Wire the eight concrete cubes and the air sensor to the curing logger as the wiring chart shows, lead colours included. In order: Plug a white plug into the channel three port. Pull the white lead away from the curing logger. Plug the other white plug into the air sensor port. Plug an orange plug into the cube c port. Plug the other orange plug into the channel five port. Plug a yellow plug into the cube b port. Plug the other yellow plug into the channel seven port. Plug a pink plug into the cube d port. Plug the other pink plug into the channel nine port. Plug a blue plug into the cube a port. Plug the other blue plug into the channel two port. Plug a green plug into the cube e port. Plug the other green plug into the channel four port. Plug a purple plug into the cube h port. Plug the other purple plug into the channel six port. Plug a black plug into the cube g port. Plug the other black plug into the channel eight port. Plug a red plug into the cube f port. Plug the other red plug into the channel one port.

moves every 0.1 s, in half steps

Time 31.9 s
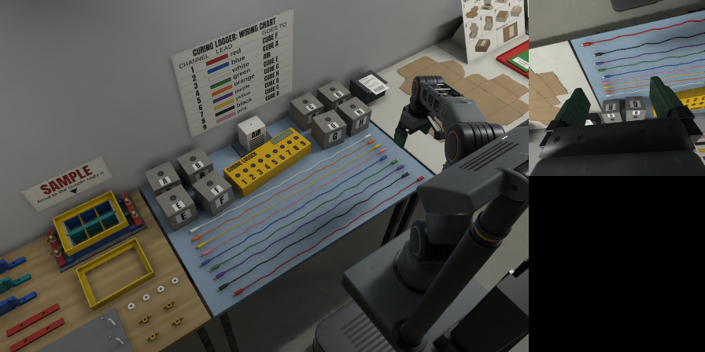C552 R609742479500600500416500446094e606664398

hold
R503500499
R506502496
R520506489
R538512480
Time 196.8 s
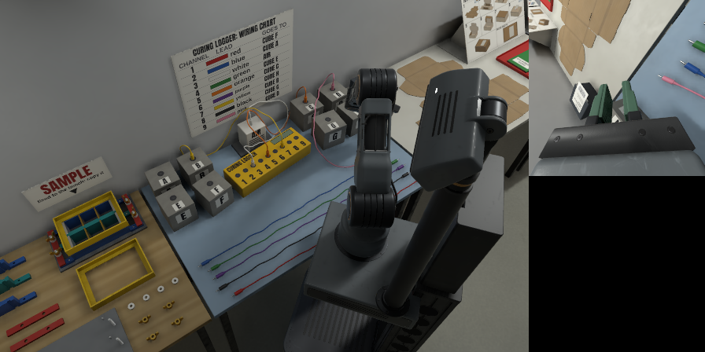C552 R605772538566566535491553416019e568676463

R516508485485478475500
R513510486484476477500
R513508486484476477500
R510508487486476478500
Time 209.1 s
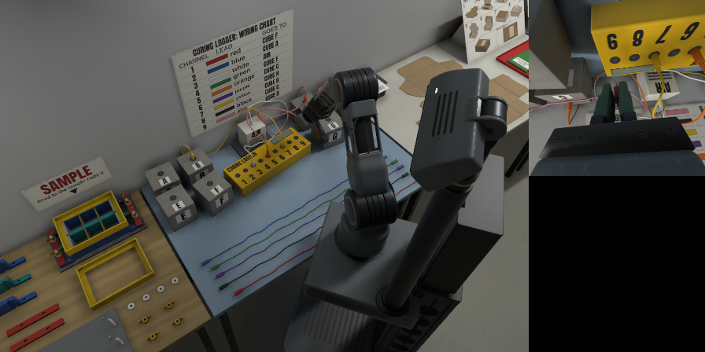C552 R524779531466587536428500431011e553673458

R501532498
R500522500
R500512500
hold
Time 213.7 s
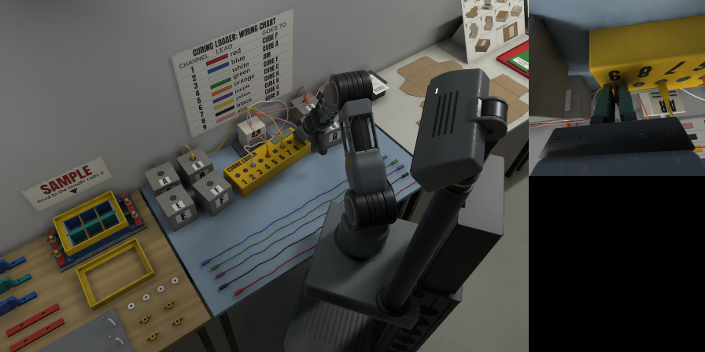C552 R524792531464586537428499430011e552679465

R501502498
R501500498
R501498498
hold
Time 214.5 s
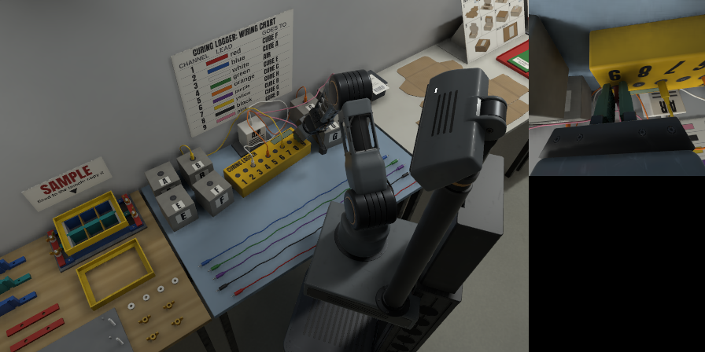C552 R524792531464586536428499431011e552679465

R499500497500500500514
R499500497500500500508
hold
hold
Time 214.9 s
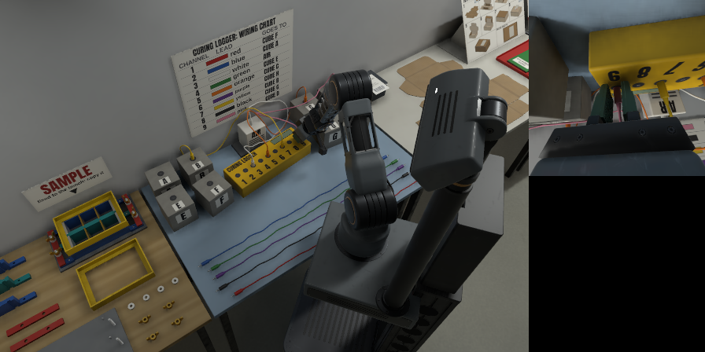C552 R524792531464586536428499431021e552679465

hold
hold
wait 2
R502498501
R502494501
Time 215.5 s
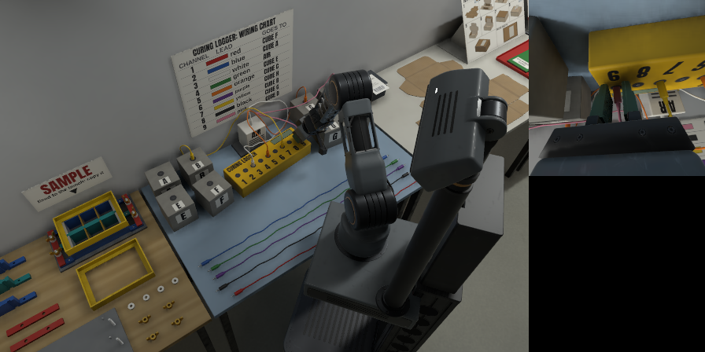C552 R524792531464586536428499431019e552679465

R505488498
R508480493
R515468487
R521458479
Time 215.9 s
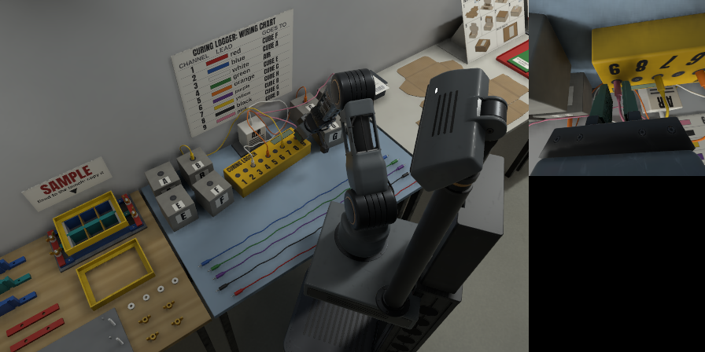C552 R526787529464586536428499431019e553676462

R532452468500498500500
R540454457498498499500
R545464450495494496500
R545476446494490493500
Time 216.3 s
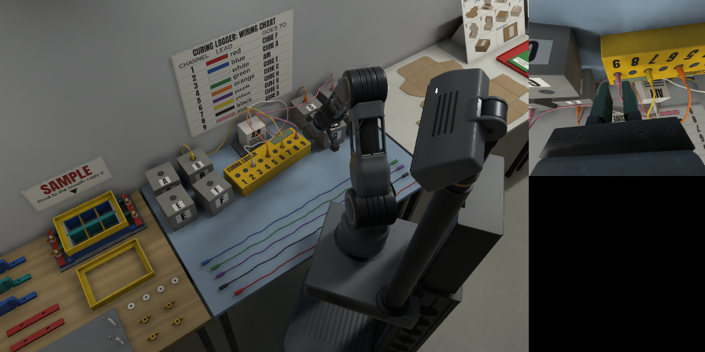C552 R534778521465587534429499429019e558667452

R540492446489484491500
R533506447486478487500
R530518448483476484500
R532522449482474481500
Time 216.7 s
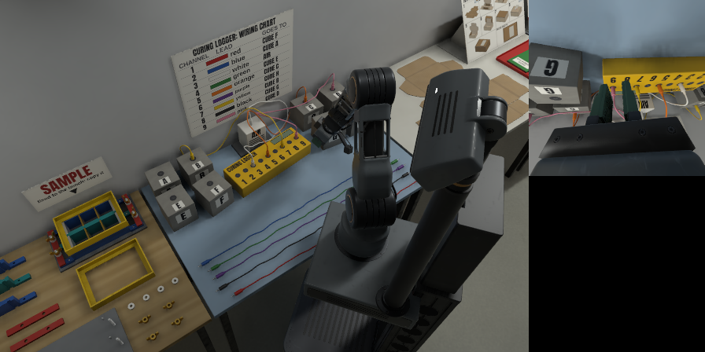C552 R541778510468592522440498420019e561664448

R538522451481476478500
R543520454482476476500
R548518458482478476500
R551518460482478476500
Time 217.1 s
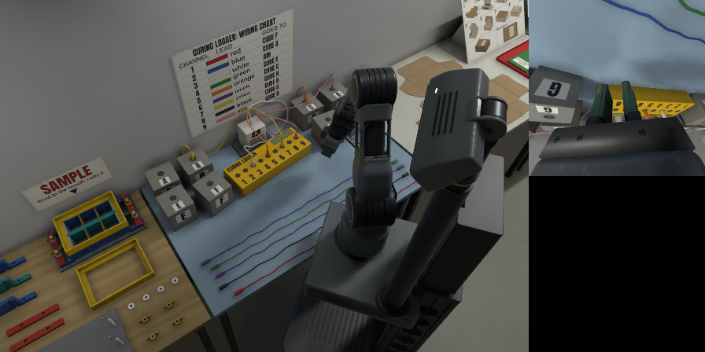C552 R550782500481598505454496411019e562664448

R552518462483478475500
R556516464484480473500
R558512469485480471500
R561510473487480470500
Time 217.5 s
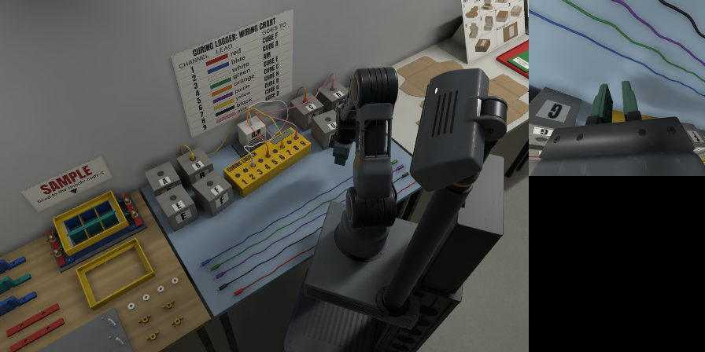C552 R562785492500600492467492406019e563665449

R560508479487480470500
R561506482489480471500
R562504489490480469500
R561502493492480470500
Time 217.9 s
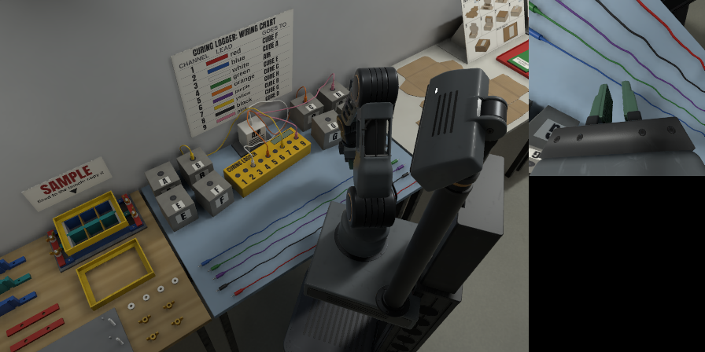C552 R575787488522596485479490403019e564666451

R561500497494480469500
R561498502496480470500
R560496508497480468500
R558494513499478469500
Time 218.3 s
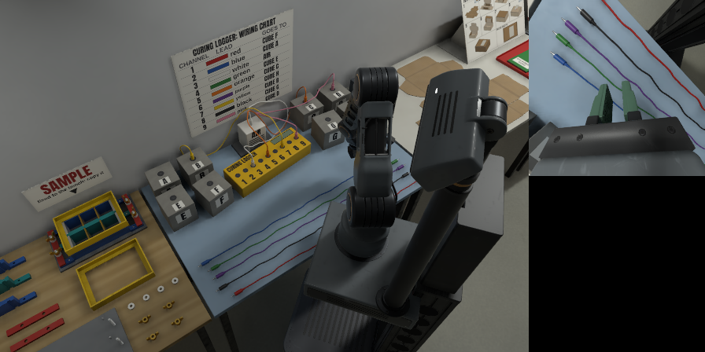C552 R587786488545588487492490401019e564668453

R553494518501478470500
R552496522502476472500
R548496529504476471500
R542494533506474472500
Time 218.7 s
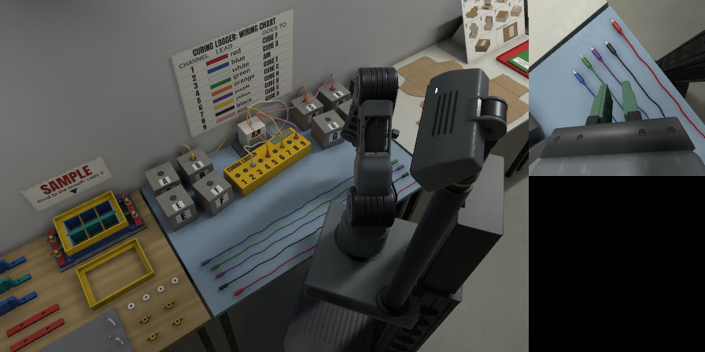C552 R599785493563577497506491401019e565670457

R536494536507474475500
R531496538508472477500
R527498543510472478500
R520500547511470481500
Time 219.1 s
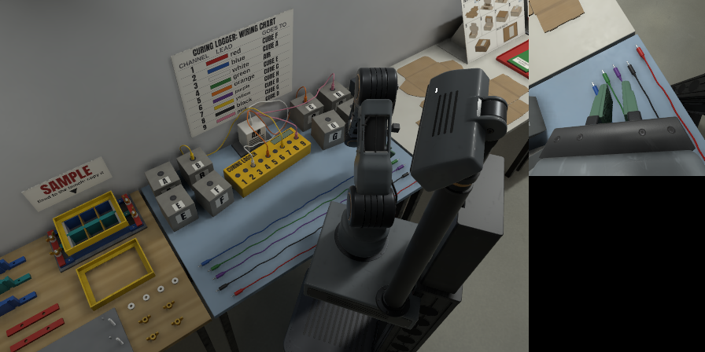C552 R606784500574565515524494403019e567673460

R515502549512470483500
R510504546511470485500
R504508544512470488500
R499516541511472490500
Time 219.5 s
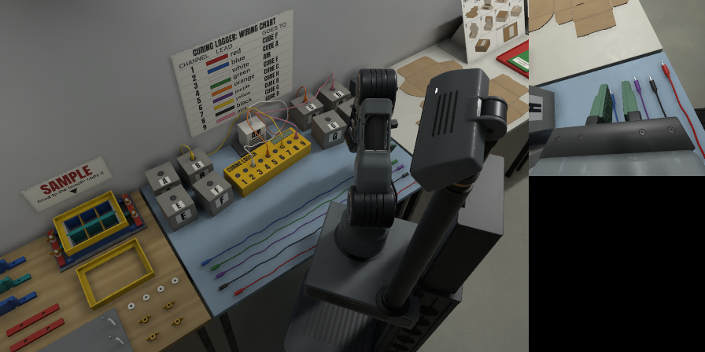C552 R608785510576555536544498410019e568677464

R497528531508478493500
R497540521504486495500
R498548510503492497500
R498550504
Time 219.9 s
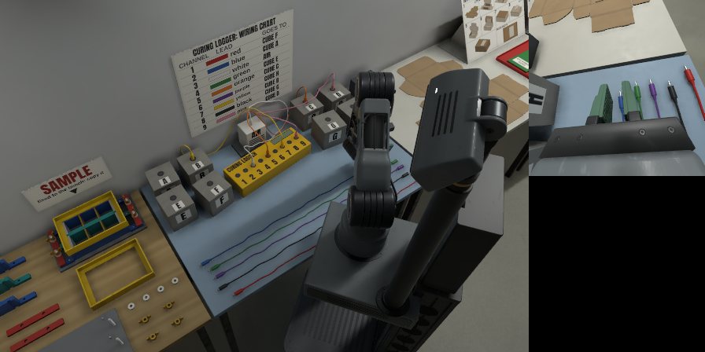C552 R608792515573550547554499416019e569685471

R499544502
R499534502
R500520500
R500508500
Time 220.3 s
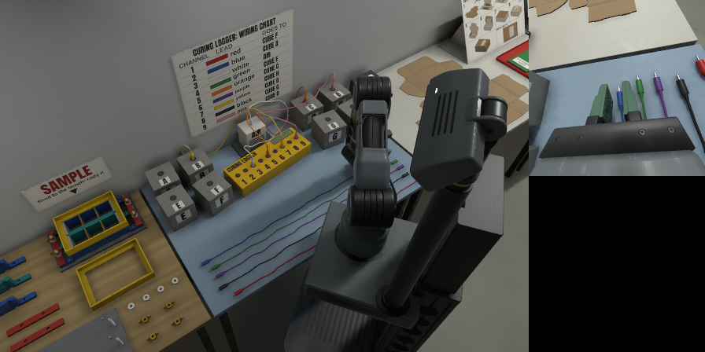C552 R607800516573550547554500416019e570692475

hold
R500502500
hold
hold
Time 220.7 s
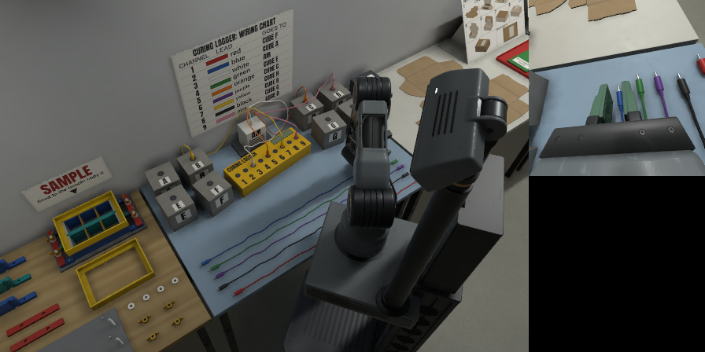C552 R607800516573550547554500416019e570692475

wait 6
R498504499
R498510499
R500514500
R501516498
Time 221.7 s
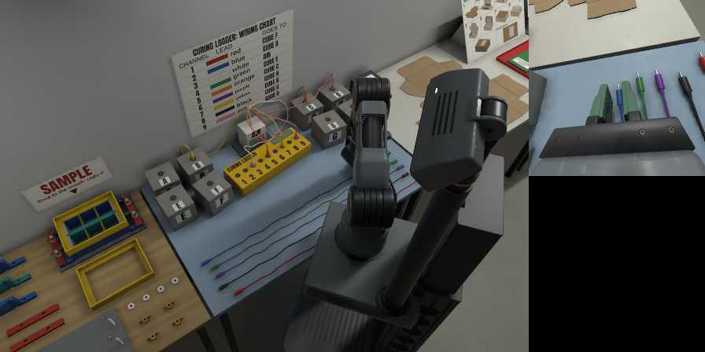C552 R607802516573550547554500416019e570694476

R501516498
R500512500
R500510500
hold
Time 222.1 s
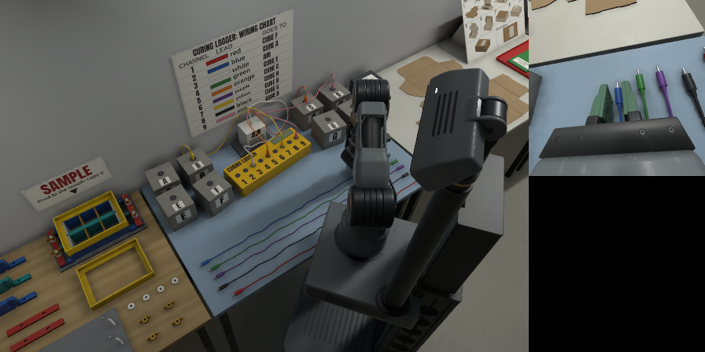C552 R607805515573550547554500416019e570696477

R500504500
hold
R500500500500500500481
hold
hold
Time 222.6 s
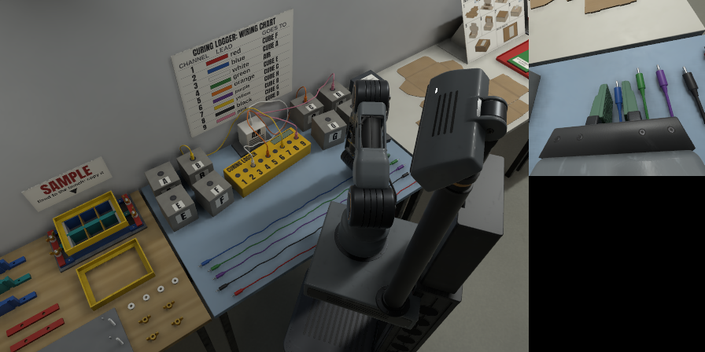C552 R607805515573550547554500416019e570697477

hold
hold
hold
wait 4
R501498498
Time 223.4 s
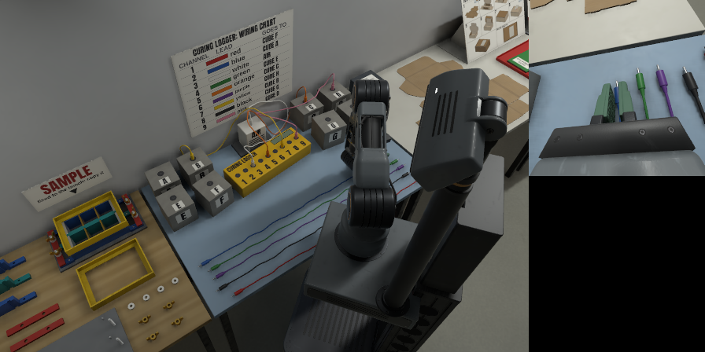C552 R607805515573550547554500416010e570697477

R501494498
R502482496
R503472495
R503456493
